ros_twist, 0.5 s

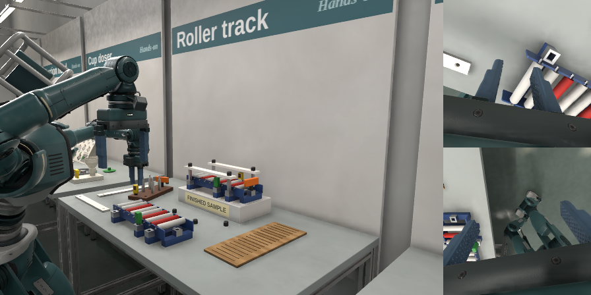R 359 -360 340, 0 0 -100, -73 -68 0, 110. L 359 285 133, 0 -1 -100, 69 -72 0, 38. Base. Camera 415 -1147 468, 22 97 -13, 97 -22 1

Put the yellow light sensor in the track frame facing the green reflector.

right_twist: {linear: {x: 0.000, y: 0.000, z: 0.000}, angular: {x: 0.00, y: 0.00, z: 0.00}}
right_gripper: {position: 0.110}
left_twist: {linear: {x: -0.016, y: 0.242, z: -0.025}, angular: {x: 0.01, y: 0.00, z: 0.21}}
left_gripper: {position: 0.038}
cmd_vel: {linear: {x: 0.000, y: 0.000}, angular: {z: 0.000}}
